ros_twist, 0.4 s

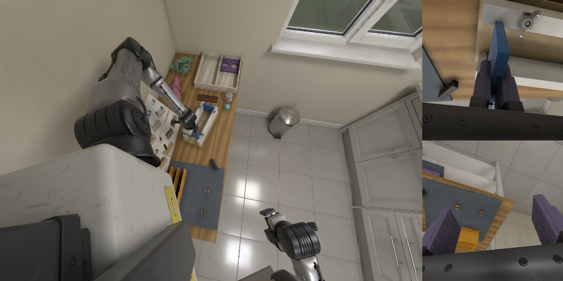R 357 -130 1190, 0 0 -100, 0 -100 0, 94. L 190 439 999, 0 0 -100, 70 72 0, 9. Base. Head 70 69. Camera 179 52 1807, 12 34 -93, 94 -34 0

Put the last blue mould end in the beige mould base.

right_twist: {linear: {x: 0.000, y: 0.000, z: 0.000}, angular: {x: 0.00, y: 0.00, z: 0.00}}
right_gripper: {position: 0.094}
left_twist: {linear: {x: -0.001, y: 0.001, z: -0.015}, angular: {x: 0.00, y: 0.00, z: 0.00}}
left_gripper: {position: 0.000}
cmd_vel: {linear: {x: 0.000, y: 0.000}, angular: {z: 0.000}}
head: {pan: 0.00, tilt: 0.00}
